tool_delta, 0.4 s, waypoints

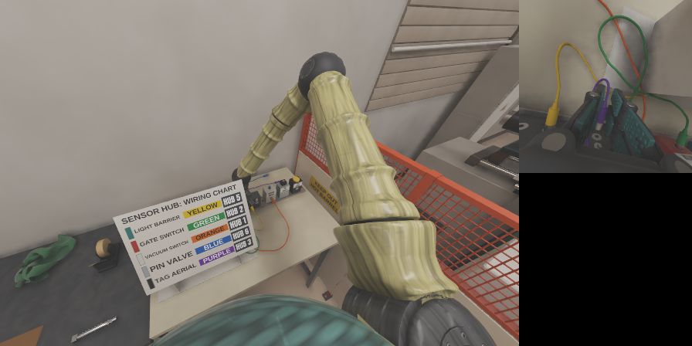R -90 742 527, -4 97 -22, -91 -13 -40, 14. Base. Camera 1676, 0 65 76, 100 0 0

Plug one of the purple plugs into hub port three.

R498499509500500500487 B500500500
